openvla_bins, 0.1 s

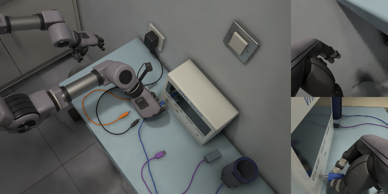R 53 29 1072, 38 7 92, 42 87 -24, 2, tips 14 33 124, 21 56 126, 5 45 63, -12 43 55, -28 41 51. L -236 -188 1296, -9 41 91, -79 53 -32, 96, tips 15 12 123, 26 -105 124, 5 -106 125, -16 -106 122, -40 -102 103. Camera 1855, 9 -41 -91

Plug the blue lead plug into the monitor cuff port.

130 127 129 129 129 128 0 128 131 126 128 126 126 128 128 128 128 128 128 128 128 128 128 128 128 128 128 128 255 128 128 128 128 128 128 128 128 128 128 128 128 128 128 128
